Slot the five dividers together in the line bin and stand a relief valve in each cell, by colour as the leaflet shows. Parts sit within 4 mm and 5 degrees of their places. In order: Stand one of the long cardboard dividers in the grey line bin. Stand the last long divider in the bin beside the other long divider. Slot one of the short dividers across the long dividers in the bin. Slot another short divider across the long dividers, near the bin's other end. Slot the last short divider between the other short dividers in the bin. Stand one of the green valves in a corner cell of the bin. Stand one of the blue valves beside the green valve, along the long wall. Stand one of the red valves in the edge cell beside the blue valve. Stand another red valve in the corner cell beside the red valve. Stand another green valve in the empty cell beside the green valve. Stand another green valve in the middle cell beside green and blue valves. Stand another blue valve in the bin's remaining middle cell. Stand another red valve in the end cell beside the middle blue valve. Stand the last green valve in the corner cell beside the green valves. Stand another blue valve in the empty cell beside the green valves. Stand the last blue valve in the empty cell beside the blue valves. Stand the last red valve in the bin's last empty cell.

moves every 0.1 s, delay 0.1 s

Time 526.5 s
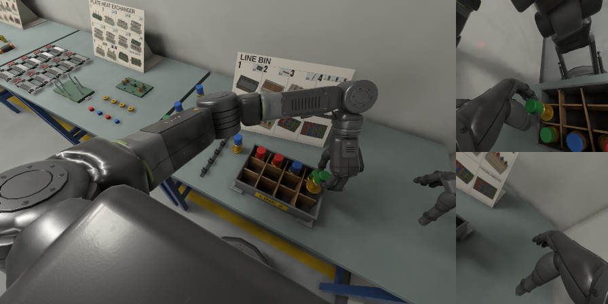C555 R621611289500600500547500588096t515488623i521606624m504606625r487607622l472604602e627556190 L564614306500600500497500600024t516472624i524434625m506433625r489457556l478459551e492574328 E528556

hold
L498507500498500500500
L499517501497500499500
L499531500
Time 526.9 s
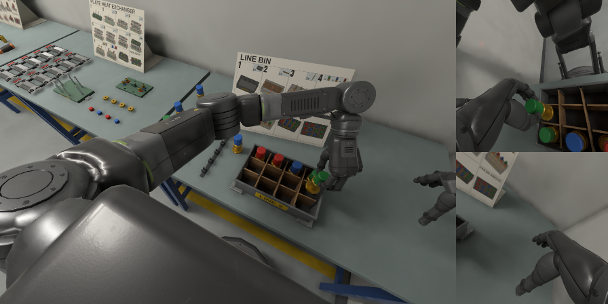C555 R621611289500600500547500588096t515488623i521606624m504606625r487607622l472604602e627556190 L564617307500600498497502600024t516472624i524434625m506433625r489457556l478459551e491576327 E528556

L499538499e501512494
L498536499e501505497
L498527500500500500500e502499499
L499517500e502497500
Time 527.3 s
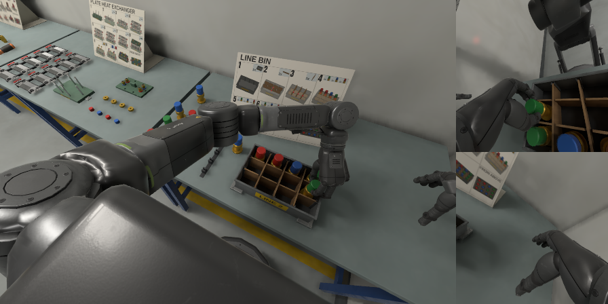C555 R621611289500600500547500588096t515488623i521606624m504606625r487607622l472604602e627556190 L564632307500600497497503600024t516472624i524434625m506433625r489457556l478459551e491580326 E528556

L499510500e503498500
Le502498500
hold
hold
